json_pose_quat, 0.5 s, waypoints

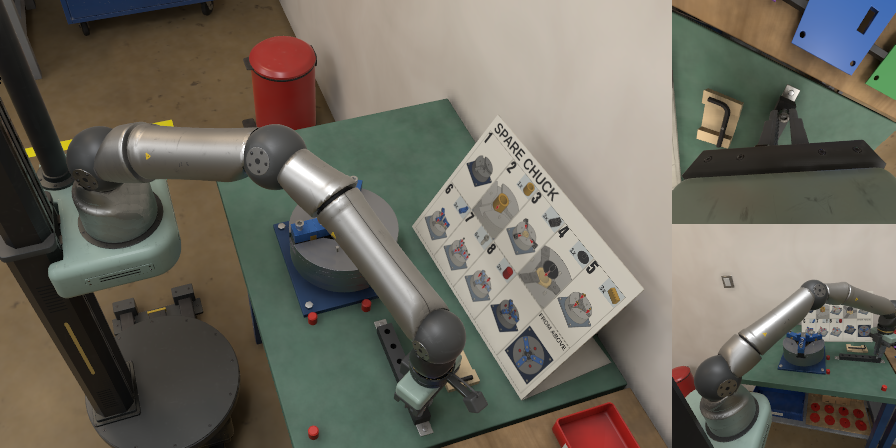R 462 -541 47, 0 0 -100, -87 -49 0, 15. Base. Camera 155 -968 1140, 21 59 -78, 95 -31 1
{"arm": {"position": [0.462, -0.541, 0.047], "rotation": [0.000, -0.864, 0.503, -0.002], "gripper": 0.015}, "base": [0.000, 0.000, 0.000]}

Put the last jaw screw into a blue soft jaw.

{"arm": {"position": [0.463, -0.517, 0.116], "rotation": [0.000, -0.847, 0.532, 0.002], "gripper": 0.000}}
